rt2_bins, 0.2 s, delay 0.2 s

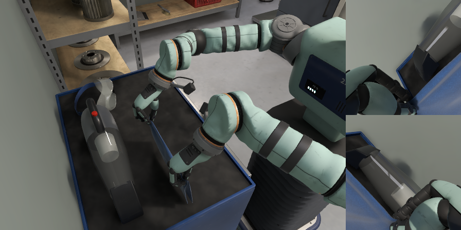R 597 -166 136, -1 0 -100, 100 2 -1, 0, tips 12 31 105, 18 40 105, 3 41 105. L 594 38 134, -1 1 -100, -100 -3 1, 0, tips 12 -33 105, 18 -44 106, 3 -43 106. Camera 724 286 632, -29 -64 -72, -90 44 -3

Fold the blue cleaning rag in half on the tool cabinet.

0 129 128 127 128 128 128 255 128 128 128 128 128 128 128 128 128 128 128 128 128 128 128 255 128 128 128 128 128 128 128 128 128
